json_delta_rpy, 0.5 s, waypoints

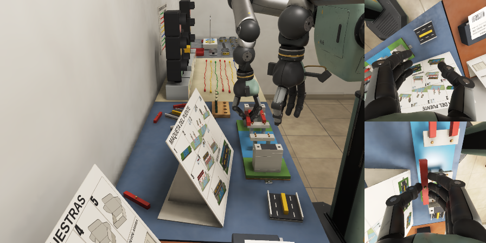R 420 38 159, -11 1 -99, -99 10 12, 9, tips 0 -14 144, 23 13 146, 0 12 146, -23 11 146. L 402 352 303, 0 0 -100, 64 77 0, 54, tips 0 36 145, 23 -36 147, 0 -35 146, -23 -35 146. Base. Camera 678 1082 636, -1 -90 -43, -100 2 -3

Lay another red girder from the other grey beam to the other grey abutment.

{"right": {"position": {"x": -20.0, "y": 66.7, "z": -19.8}, "rotation": {"roll": -0.2, "pitch": -0.6, "yaw": 0.0}, "grip": 0.00, "thumb": {"thumb_x": 0.0, "thumb_y": 14.1, "thumb_z": -6.0}, "index": {"index_x": 0.0, "index_y": -6.9, "index_z": -2.7}, "middle": {"middle_x": 0.0, "middle_y": -7.2, "middle_z": -2.5}, "ring": {"ring_x": 0.0, "ring_y": -8.6, "ring_z": -3.6}}, "left": {"position": {"x": -0.3, "y": -0.1, "z": 0.0}, "thumb": {"thumb_x": 0.0, "thumb_y": 1.1, "thumb_z": 0.0}, "index": {"index_x": 0.0, "index_y": 0.4, "index_z": 0.0}, "middle": {"middle_x": 0.0, "middle_y": -0.6, "middle_z": 0.0}, "ring": {"ring_x": 0.0, "ring_y": 0.2, "ring_z": 0.1}}, "base": {"forward": 0.1, "left": 0.0, "turn_left": 0.0}}
